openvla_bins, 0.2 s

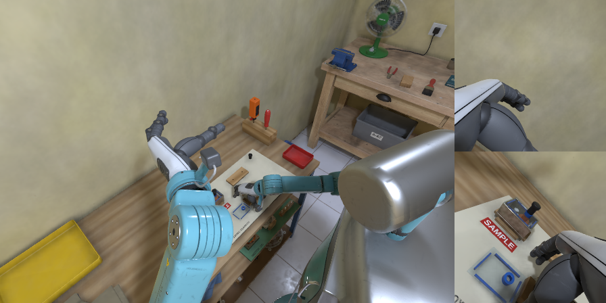R 80 218 1132, 3 70 72, -76 -45 47, 96, tips 15 -12 123, 21 105 124, 3 101 126. L -70 -53 492, 33 -63 70, 94 20 -26, 96, tips 15 12 123, 21 -106 124, 4 -106 125. Base. Camera 1021, -3 -69 -72

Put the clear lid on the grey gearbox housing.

128 128 128 128 128 128 255 128 129 128 128 126 128 128 127 128 128 128 128 128 128 128 255 128 128 128 128 128 128 128 128 128 128 128 128
